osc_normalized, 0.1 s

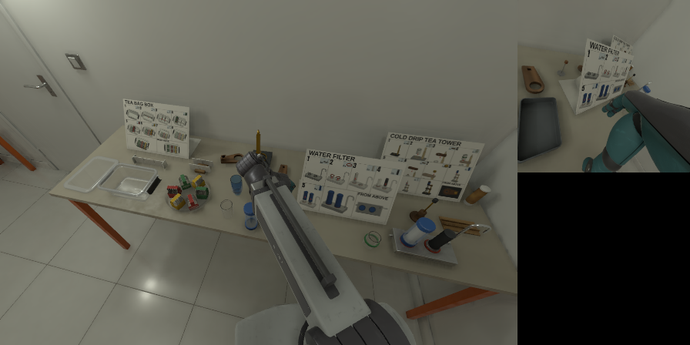R 549 73 222, 0 -1 -100, 22 -98 1, 82, tips 15 -2 122, 24 96 121, 7 96 123, -9 31 78, -18 32 70. Base. Head -2 48. Camera 33 169 914, 67 -2 -74, -4 -100 0

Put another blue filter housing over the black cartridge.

[-0.027, 0.145, -0.026, -0.001, -0.001, 0.106, -0.80, 0.000, 0.000, 0.000, 0.000, 0.000, 0.000, 0.000, 0.000, 0.000, 0.000, 0.000, 0.000, 0.000, 0.000, 0.000, 0.000, 0.000, 0.000, 0.000, 0.000]
